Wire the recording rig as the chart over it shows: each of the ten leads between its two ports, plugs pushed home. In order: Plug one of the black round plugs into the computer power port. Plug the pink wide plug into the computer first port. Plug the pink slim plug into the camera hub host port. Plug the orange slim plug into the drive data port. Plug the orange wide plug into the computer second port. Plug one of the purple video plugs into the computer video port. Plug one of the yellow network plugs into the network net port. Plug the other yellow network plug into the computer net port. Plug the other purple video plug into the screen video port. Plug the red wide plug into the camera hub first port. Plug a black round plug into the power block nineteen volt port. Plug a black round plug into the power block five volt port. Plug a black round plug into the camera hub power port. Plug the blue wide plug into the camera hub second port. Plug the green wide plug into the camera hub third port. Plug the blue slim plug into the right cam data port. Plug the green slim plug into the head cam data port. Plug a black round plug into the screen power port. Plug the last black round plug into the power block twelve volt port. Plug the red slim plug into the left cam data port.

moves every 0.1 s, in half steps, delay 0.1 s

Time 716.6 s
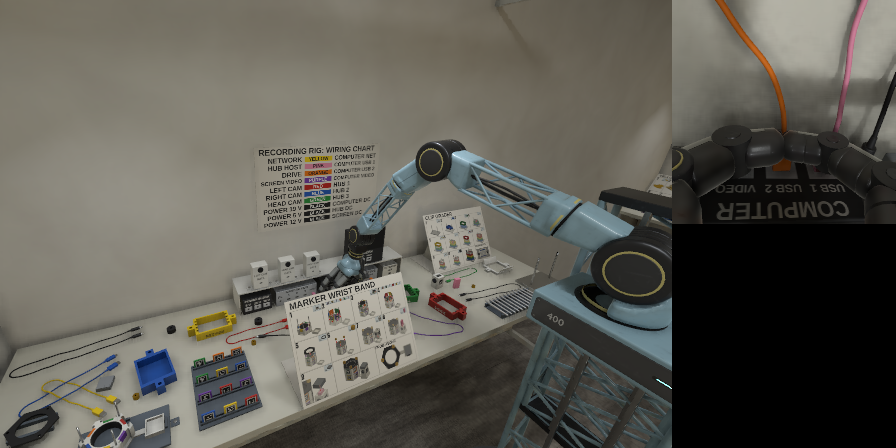C522 R515700547481598506417488446000t500489657i530605672m500507659r470603672e575543486

R494498511m500484490r500497501
R492498510t500510494i500497501r500497501
R491498512i500497501m500483489r500498501
Rt500511494i500497501r500498501
Ri500497501m500482488r500497502
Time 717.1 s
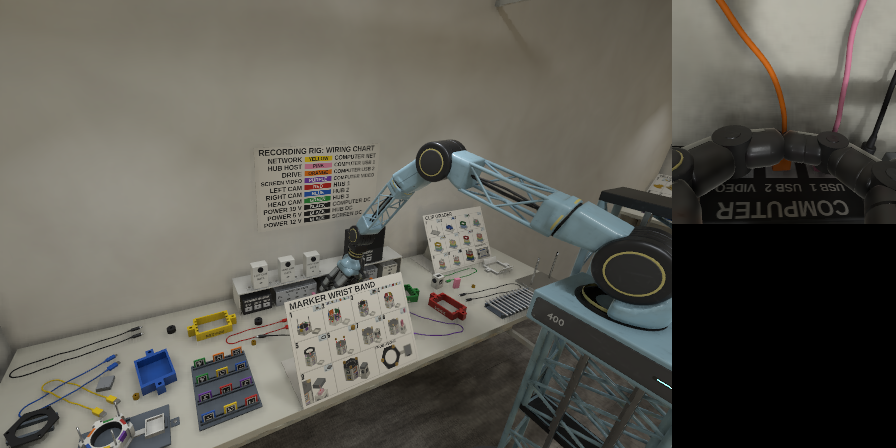C522 R514700547481598506417488446000t500489657i530599674m500507659r470599674e575544486

Ri500498502m500481488r500497502
Ri500498501r500497501
Ri500498501r500498501
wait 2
R494498507r500499500
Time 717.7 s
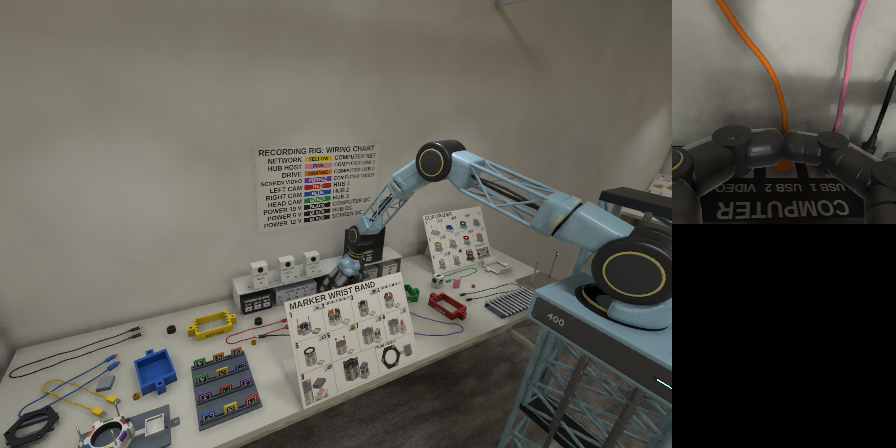C522 R514700547481598506417488446000t500489657i530595676m500507659r470595676e575544486

R497498503m500482488
R498500502t500506496i500507497m500488492r500508496
R500500500t500498499i500517491m500501498r500520489
R500500498t500492501i500522487m500510500r500522487
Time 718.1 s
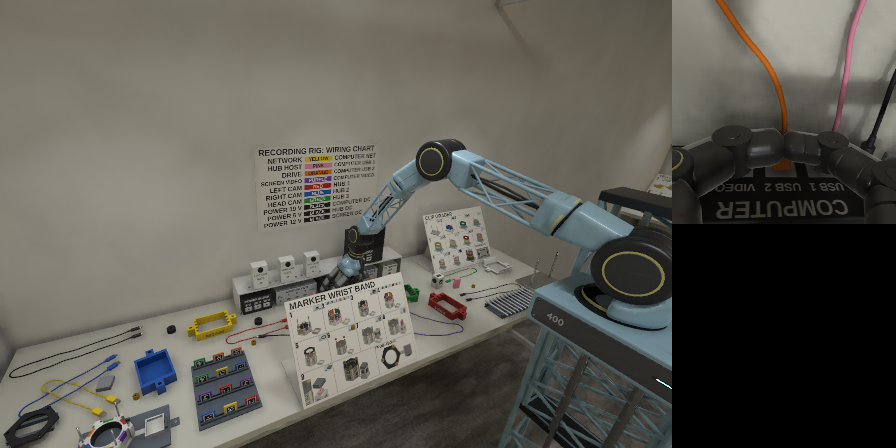C522 R514700546481598507417488446000t500489657i530597675m500507659r470596675e575543486

R502498498t500492501i500519487m500510501r500519487
R503492497i500514489r500513490
R503482495t500496501m500504501
R504470493
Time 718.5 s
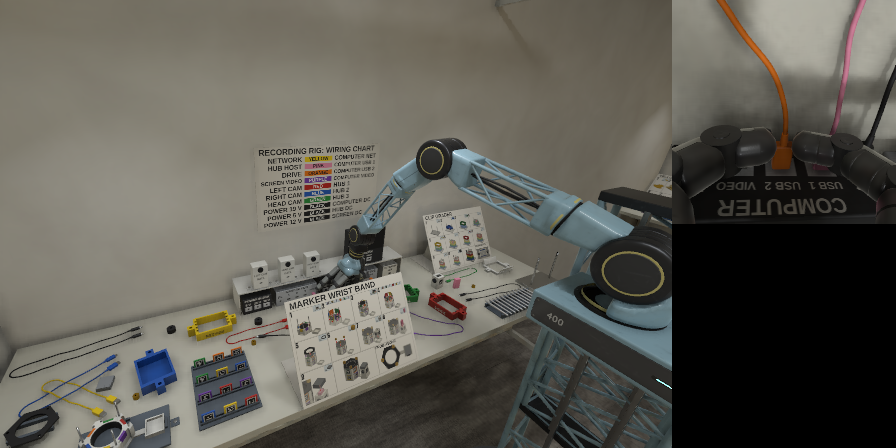C522 R515699546481598507417488446011t500482657i530622659m500516660r470623659e575542485

R509456494
R540438502498490500500
R575422512498478502500
R594414508497474503500
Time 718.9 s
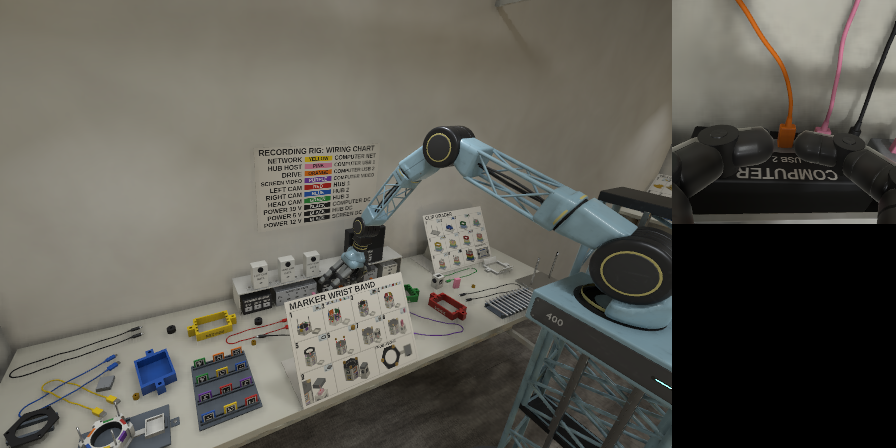C522 R520688546481598506420488442014t500480658i530624657m500517660r470624657e579533485

R595412496497474503500
R592414481496476501500
R592416471496478501500
R591418458496480501500
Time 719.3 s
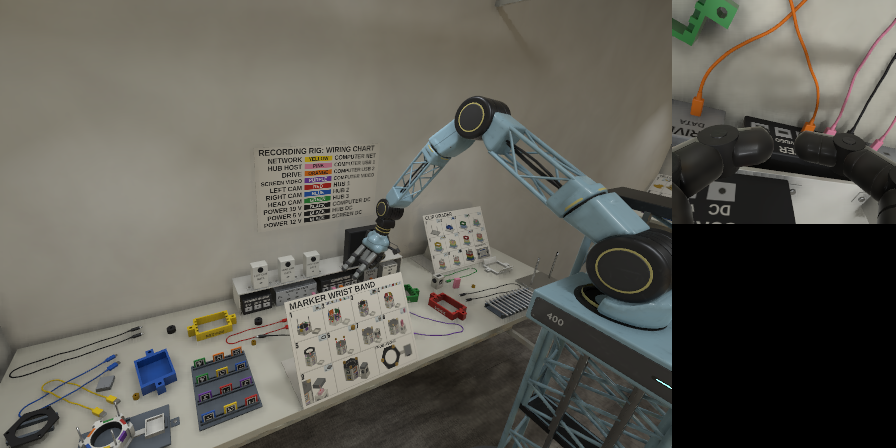C522 R540670544478598501432485428014t500480658i530624657m500518660r470624657e601514489

R586420451496482499500e576416471
R583424446496484499500e571420464
R579434447496486501500e571430466
R574462452496488501500e560452478
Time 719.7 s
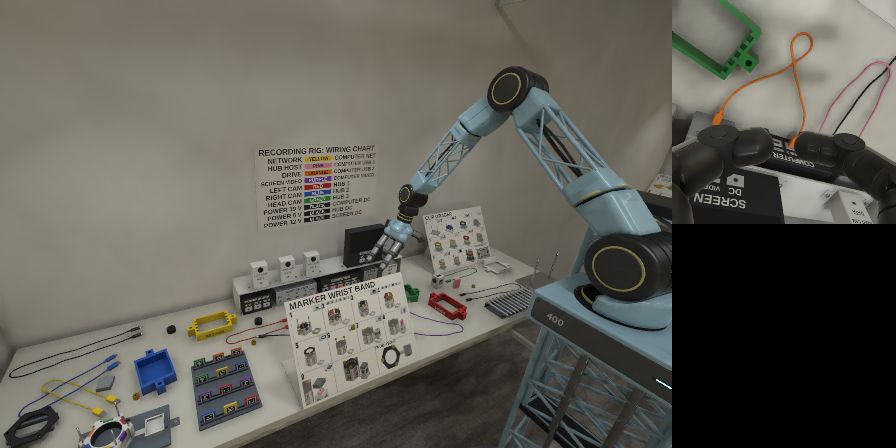C522 R556655535477597498441484421014t500480658i530624657m500518660r470624657e618495484

R560496458496488499500e546478495
R547542463496490499500e531510519
R539576470496492499500
R536604475498494500500
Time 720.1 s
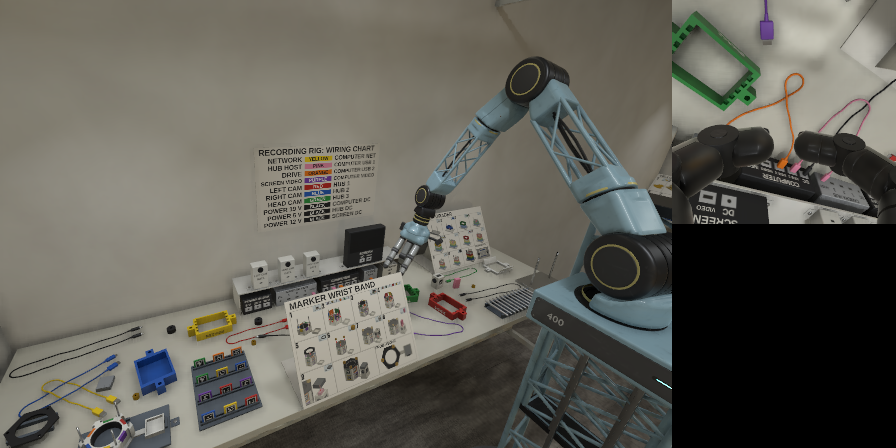C522 R571656525477597494448483416014t500480658i530624657m500518660r470624657e629490482

R531616478500496500500
R529622480500496500500
R527614481500496500500
R517570487
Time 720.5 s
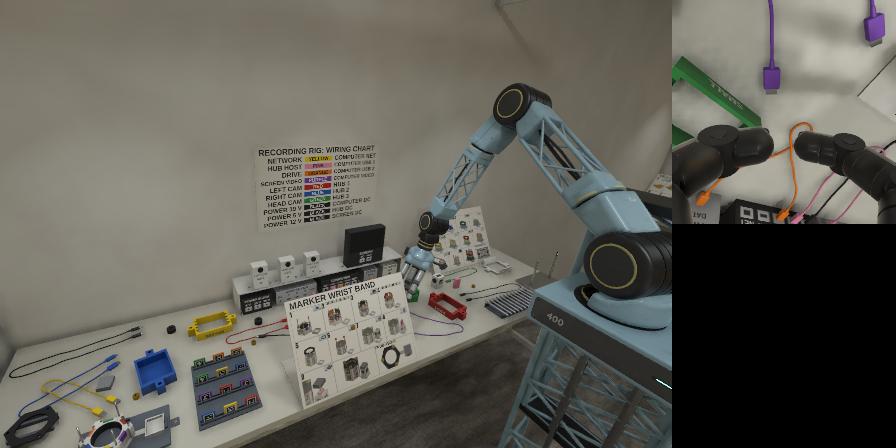C522 R578681521478597492451482415014t500480658i530624657m500518660r470624657e630505495

R508522493
hold
R500498498500500500500
R500506500
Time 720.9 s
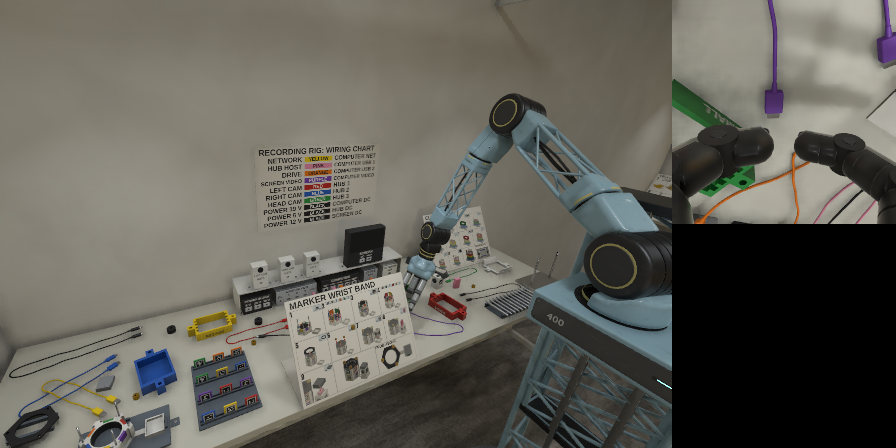C522 R579687519477597492451482414014t500480658i530624657m500518660r470624657e630512500

R502530498500498500500e490522510
R505552495e486542519
R506560493e491550525
R507556495e497546524
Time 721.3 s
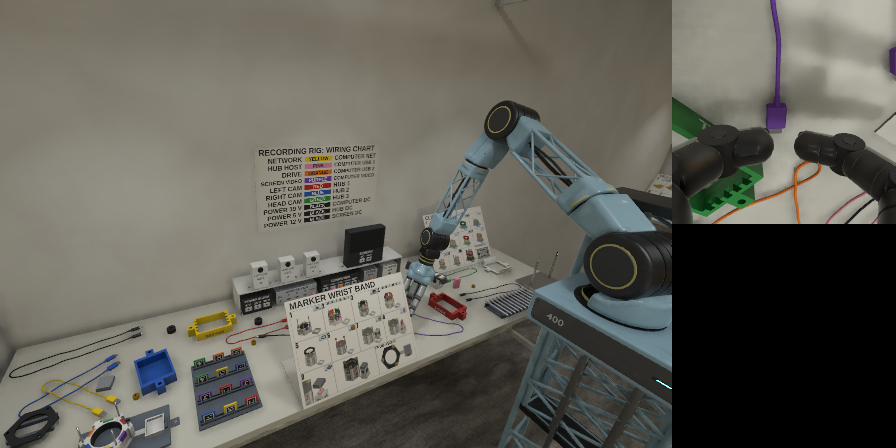C522 R580694519478597492452482414014t500480658i530624657m500518660r470624657e629517502

R505544495500500500500
R500534498
R500524500
R500518500
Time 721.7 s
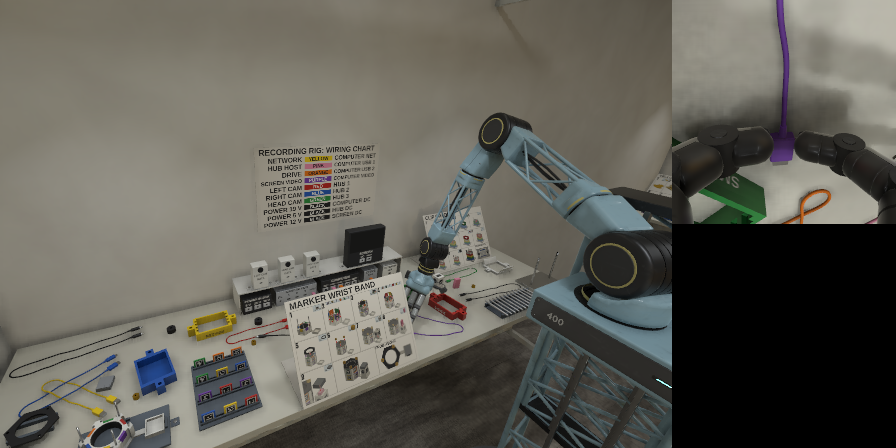C522 R580703518478597492452482414014t500480658i530624657m500518660r470624657e628526506

R500512500
R500510500
hold
R500506498
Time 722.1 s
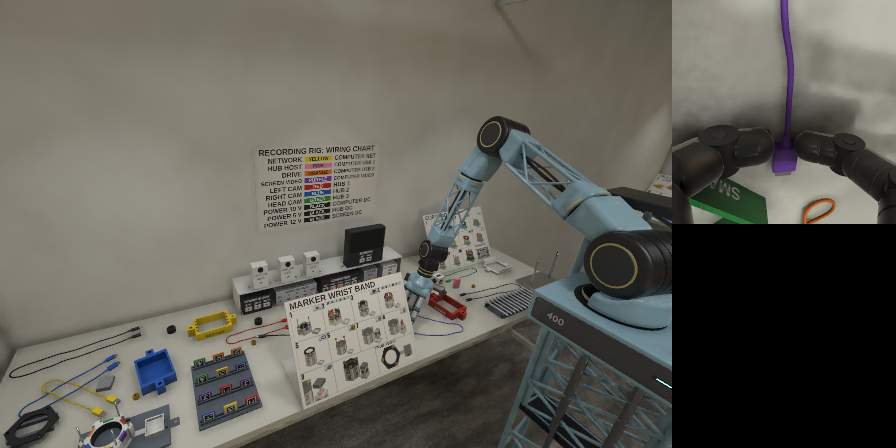C522 R580706518478597492452482414013t500481657i530624657m500518660r470624657e628528507

Rt500502501m500498500
Rt500505501m500495500
hold
R498504498m500495500
Rt500499501m500499500
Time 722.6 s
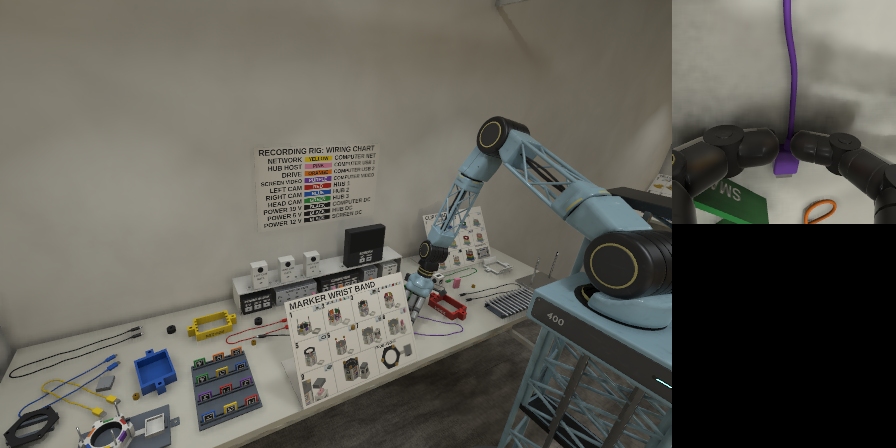C522 R580706519478597492452482414007t500484657i530624657m500515660r470624657e627528507

R498502498t500499500i500497503m500497498r500498502
R498500498t500501500i500493506m500496498r500494505
Ri500493506m500496498r500492507
R500498498i500492506r500492506
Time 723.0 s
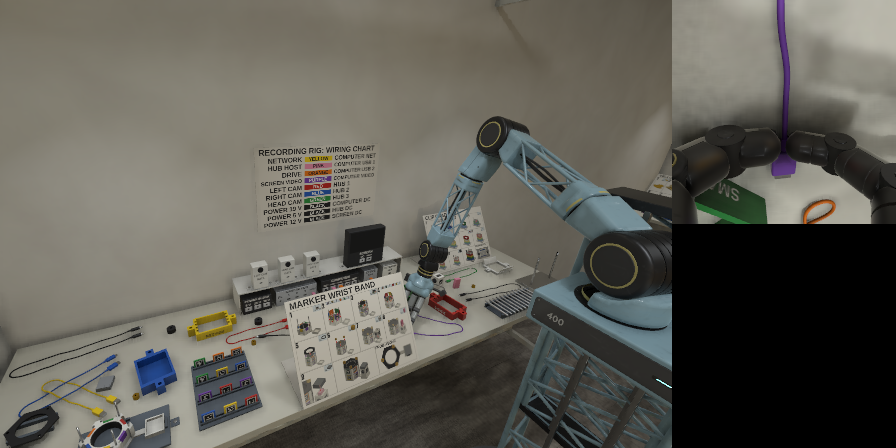C522 R580706518478597492452482414002t500485657i530622660m500511659r470622659e627528507

R500490500t500502500i500492506m500498500r500492506
R500482500i500492506
R500472500t500501500i500494504m500499500r500495503
R500464500i500499501r500498501
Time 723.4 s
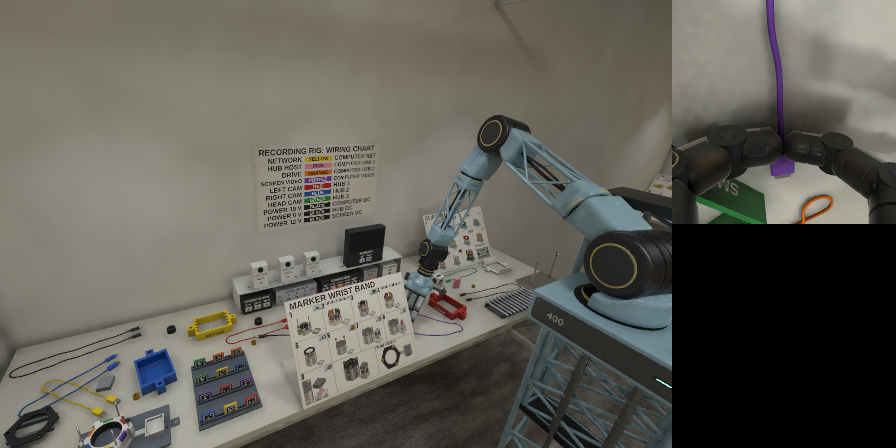C522 R580704518478597492452482414000t500486657i530612667m500509659r470613667e628527507

R500462500i500501499m500498499r500499501
R500466500t500501499i500502498r500499500
R500480500i500503497r500499500
R500492500i500500499r500500499
